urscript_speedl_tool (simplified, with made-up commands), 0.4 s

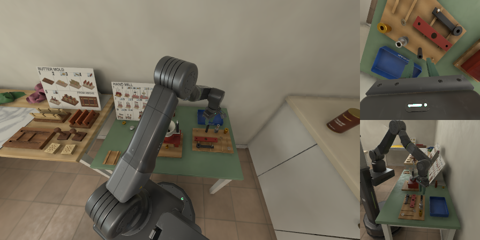R 199 648 517, 0 100 0, -81 0 -58, 34. Base. Head -61 50. Camera 775, 0 77 64, 100 0 0

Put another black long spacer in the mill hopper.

speedl(in_tool([0.002, -0.003, 0.089, 0.00, 0.00, 0.00]), a=5)
rq_move(177)
set_base([0.000, 0.000, 0.000])
set_head([0.00, 0.00])
